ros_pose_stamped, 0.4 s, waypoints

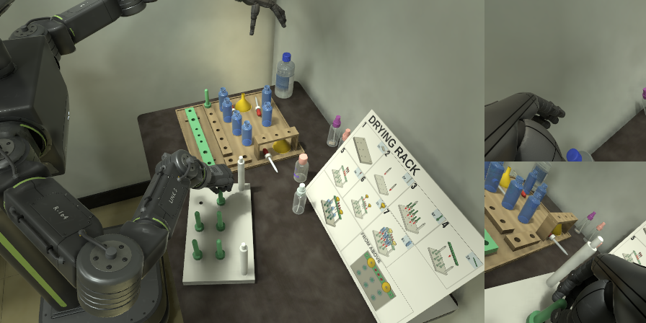R 466 -156 88, 6 7 -100, 94 34 8, 5, tips 12 30 104, 20 48 106, 5 47 105, -8 36 47, -18 35 43. L 713 259 281, 14 -28 -95, -98 8 -17, 81, tips 13 10 103, 18 -89 104, 3 -90 105, -11 -90 102, -24 -88 86. Base. Camera 383 -762 875, 15 65 -75, 97 -24 -1
right_pose: {position: {x: 0.4663, y: -0.1564, z: 0.0879}, orientation: {x: 0.574, y: 0.818, z: 0.043, w: 0.004}}
right_gripper: {position: 0.0047}
right_thumb: {thumb_x: 0.0119, thumb_y: 0.0301, thumb_z: 0.1044}
right_index: {index_x: 0.0204, index_y: 0.0481, index_z: 0.1058}
right_middle: {middle_x: 0.0051, middle_y: 0.0466, middle_z: 0.1050}
right_ring: {ring_x: -0.0082, ring_y: 0.0362, ring_z: 0.0471}
right_little: {little_x: -0.0182, little_y: 0.0350, little_z: 0.0426}
left_pose: {position: {x: 0.7127, y: 0.2587, z: 0.2811}, orientation: {x: 0.662, y: -0.733, z: 0.151, w: 0.041}}
left_gripper: {position: 0.0806}
left_thumb: {thumb_x: 0.0126, thumb_y: 0.0103, thumb_z: 0.1033}
left_index: {index_x: 0.0177, index_y: -0.0891, index_z: 0.1042}
left_middle: {middle_x: 0.0033, middle_y: -0.0896, middle_z: 0.1052}
left_ring: {ring_x: -0.0105, ring_y: -0.0901, ring_z: 0.1021}
left_little: {little_x: -0.0237, little_y: -0.0879, little_z: 0.0857}
base: {forward: 0.0000, left: 0.0000, turn_left: 0.000}

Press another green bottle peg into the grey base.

right_pose: {position: {x: 0.4662, y: -0.1562, z: 0.0895}, orientation: {x: 0.574, y: 0.818, z: 0.038, w: 0.004}}
right_gripper: {position: 0.0100}
right_thumb: {thumb_x: 0.0118, thumb_y: 0.0272, thumb_z: 0.1045}
right_index: {index_x: 0.0202, index_y: 0.0513, index_z: 0.1058}
right_middle: {middle_x: 0.0051, middle_y: 0.0499, middle_z: 0.1050}
right_ring: {ring_x: -0.0083, ring_y: 0.0364, ring_z: 0.0471}
right_little: {little_x: -0.0178, little_y: 0.0341, little_z: 0.0432}
left_pose: {position: {x: 0.7123, y: 0.2588, z: 0.2811}, orientation: {x: 0.662, y: -0.733, z: 0.151, w: 0.041}}
base: {forward: 0.0000, left: -0.0001, turn_left: 0.000}
